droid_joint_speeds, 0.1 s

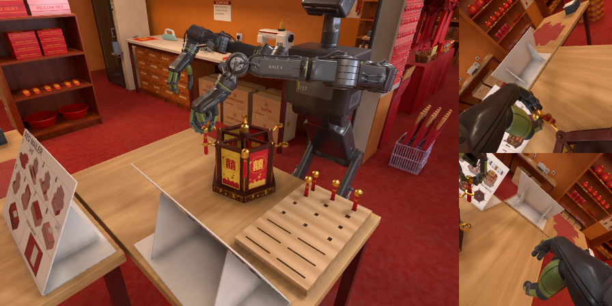R joints 137 80 -118 109 85 -71 30, 462 -397 265, 1 1 -100, 100 -1 1, 53, tips 15 13 124, 24 80 125, 6 81 125, -10 41 66, -22 39 60. L joints 104 0 -97 57 87 -59 32, 612 -101 233, 0 -1 -100, -87 49 0, 14, tips 14 -32 124, 24 -61 125, 6 -62 125, -10 -43 55, -22 -42 51. Torso joints 407. Base. Camera 1169 531 626, -63 -59 -50, -68 73 0

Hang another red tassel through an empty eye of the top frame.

[-0.01, 0.02, -0.01, 0.02, -0.02, 0.01, 0.00, 0.45, 0.000, 0.000, 0.000, 0.000, 0.000, 0.000, 0.000, 0.000, 0.000, 0.000, 0.000, 0.000, 0.000, 0.000, 0.000, -0.07, -0.01, -0.30, 0.07, 0.02, 0.29, 0.13, 1.00, 0.000, 0.000, 0.000, 0.000, 0.000, 0.000, 0.000, 0.000, 0.000, 0.000, 0.000, 0.000, 0.000, 0.000, 0.000, 0.008, 0.000, 0.000, 0.00]
